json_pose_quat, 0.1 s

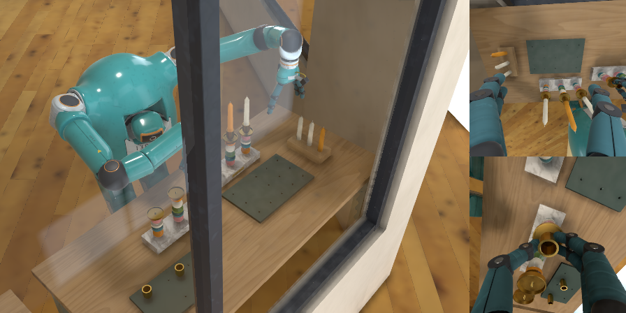R 352 33 176, 0 0 -100, 88 48 0, 19, tips 0 -19 145, 12 17 147, -12 17 146. L 445 367 394, 0 0 -100, 0 -100 0, 126, tips 0 75 145, 12 -74 147, -12 -74 147. Base. Camera 1395 -740 1432, -55 50 -67, 67 74 1
{"right": {"position": [0.352, 0.033, 0.176], "rotation": [0.002, -0.509, -0.861, 0.001], "gripper": 0.019, "thumb": [0.000, -0.019, 0.145], "index": [0.012, 0.017, 0.147], "middle": [-0.012, 0.017, 0.146]}, "left": {"position": [0.445, 0.367, 0.394], "rotation": [0.001, 1.000, 0.000, 0.000], "gripper": 0.126, "thumb": [0.000, 0.075, 0.145], "index": [0.012, -0.074, 0.147], "middle": [-0.012, -0.074, 0.147]}, "base": [0.000, 0.000, 0.000]}

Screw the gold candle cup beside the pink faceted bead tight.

{"right": {"position": [0.353, 0.033, 0.176], "rotation": [0.002, -0.531, -0.847, 0.001], "gripper": 0.004, "thumb": [0.000, 0.003, 0.135], "index": [0.012, 0.000, 0.141], "middle": [-0.012, 0.001, 0.140]}}
